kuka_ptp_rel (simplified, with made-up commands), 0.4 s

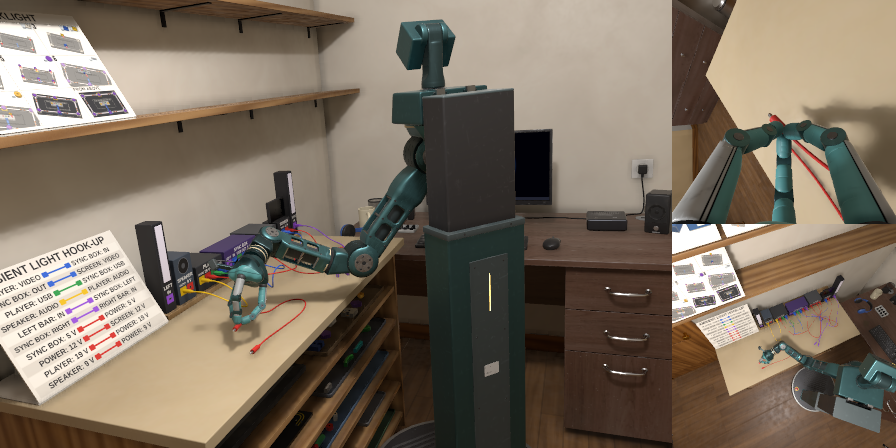R joints -78 32 85 65 -71 121, 27 586 891, -45 43 -78, 62 -48 -62, 1, tips 0 -10 153, 7 4 149, -8 4 149. Torso joints 575. Base. Camera -1232 844 1426, 89 -38 -25, -41 -91 -9

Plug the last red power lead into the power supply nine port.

PTP_REL {A1 7.32, A2 -8.51, A3 25.18, A4 -3.34, A5 3.19, A6 3.09}
GRIP(0.0)
